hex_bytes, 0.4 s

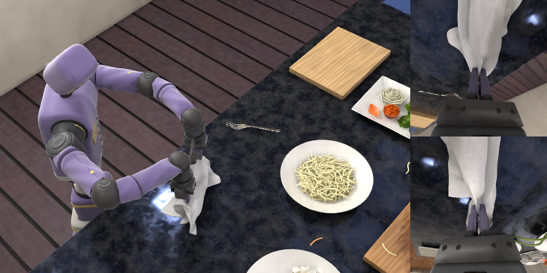R -147 1352 924, 1 100 -1, 98 -1 -22, 3. L -109 1355 1095, 3 100 -1, -98 3 22, 3. Camera 1440, -5 75 65, 100 6 0

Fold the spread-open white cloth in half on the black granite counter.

8128378C78237FD770F827F38368A47B1804772FFF
